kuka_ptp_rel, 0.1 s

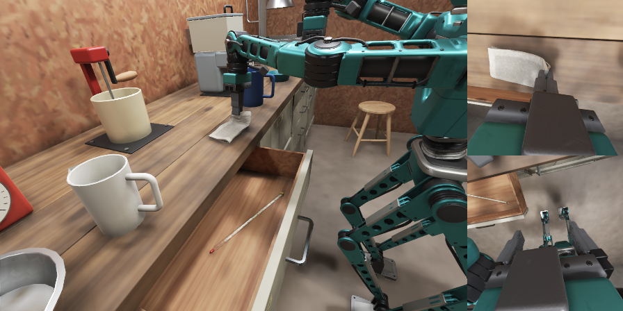R joints 113 0 -85 76 -69 100 -101, 403 72 338, 0 0 -100, 0 -100 0, 94. L joints 90 7 -75 38 70 -101 20, 622 144 207, 3 13 -99, -15 -98 -13, 5. Torso joints 141. Camera 311 781 462, 40 -75 -52, -90 -43 -8

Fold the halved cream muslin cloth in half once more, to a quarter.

R: PTP_REL {A1 0.02, A2 -0.03, A3 0.01, A4 0.02, A5 0.01, A6 0.00, A7 0.05}
L: PTP_REL {A1 0.14, A2 2.36, A3 1.53, A4 0.89, A5 0.91, A6 -0.24, A7 -0.48}
L: GRIP(0.3)
